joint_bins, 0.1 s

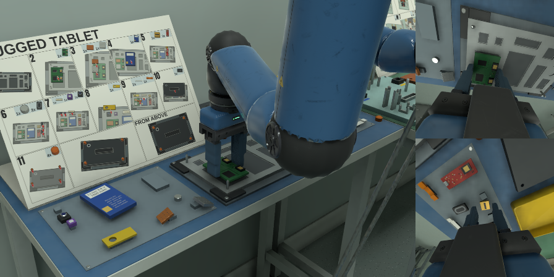R joints 8 9 88 0 -96 -80, 487 -271 35, 0 0 -100, 95 -31 0, 34. L joints -25 0 97 0 -98 24, 407 66 35, 0 0 -100, -1 -100 0, 51. Torso joints 751. Base. Camera -173 591 487, 69 -57 -45, -64 -77 0

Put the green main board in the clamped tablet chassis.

128 128 128 128 128 128 93 128 128 127 128 129 128 111 128 128 128 128
